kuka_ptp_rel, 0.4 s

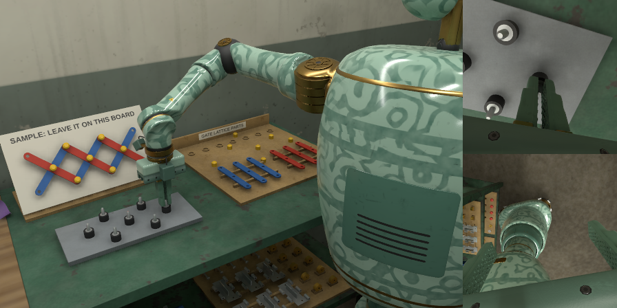R joints 137 51 -96 123 -97 120 -148, 344 -201 332, 0 0 -100, 0 -100 0, 110. L joints 110 68 101 112 -63 -80 -89, -109 569 46, 0 0 -100, 93 -37 0, 7. Torso joints 321. Base. Camera -804 -140 628, 74 53 -42, 57 -82 -3

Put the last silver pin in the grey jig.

L: PTP_REL {A1 0.01, A2 -0.06, A3 -0.04, A4 0.15, A5 0.03, A6 -0.02, A7 -0.06}
L: GRIP(19.6)
